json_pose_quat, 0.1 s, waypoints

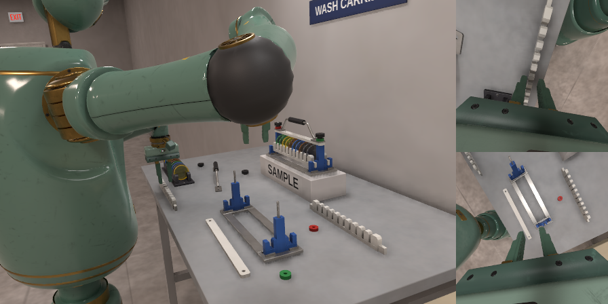R 378 -237 283, 13 27 -95, 90 -43 0, 30. L 332 285 64, 0 0 -100, -99 16 0, 22. Base. Camera -13 -845 434, 46 86 -24, 87 -48 -8
{"right": {"position": [0.378, -0.237, 0.283], "rotation": [0.083, -0.836, -0.527, -0.129], "gripper": 0.030}, "left": {"position": [0.332, 0.285, 0.064], "rotation": [0.002, 0.650, -0.760, 0.001], "gripper": 0.022}, "base": [0.000, 0.000, 0.000]}

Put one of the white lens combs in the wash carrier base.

{"right": {"rotation": [0.083, -0.833, -0.531, -0.129]}, "left": {"position": [0.332, 0.286, 0.065], "rotation": [0.002, 0.655, -0.755, -0.001], "gripper": 0.046}}
